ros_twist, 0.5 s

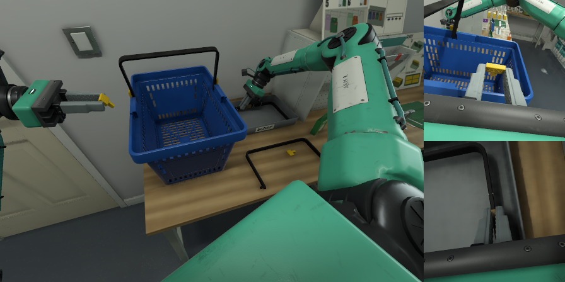R 641 -582 882, 14 48 -87, 95 -30 -1, 5. L 541 -22 1166, -28 -94 -18, -96 29 0, 27. Camera 123 -48 1382, 58 -39 -72, -56 -83 0

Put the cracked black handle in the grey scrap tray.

right_twist: {linear: {x: 0.001, y: -0.001, z: -0.020}, angular: {x: 0.00, y: 0.00, z: 0.00}}
right_gripper: {position: 0.000}
left_twist: {linear: {x: 0.000, y: 0.001, z: 0.000}, angular: {x: 0.00, y: 0.00, z: 0.00}}
left_gripper: {position: 0.000}
